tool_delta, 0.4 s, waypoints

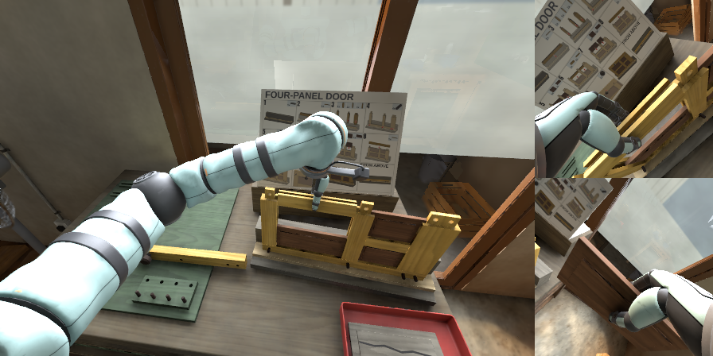R 569 250 213, 0 100 0, 25 0 97, 9, tips 13 26 105, 20 48 106, 6 48 105. L 105 381 387, -6 98 -20, -23 -21 -95, 17, tips 14 -21 105, 20 -51 105, 6 -51 105. Base. Head 14 36. Camera 1459, -1 63 78, 100 2 0

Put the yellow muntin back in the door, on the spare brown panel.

R500500500500500500491t502515495i498491497m499494497 L500503505522500500485t501486497i499505498m499507497 B500500500
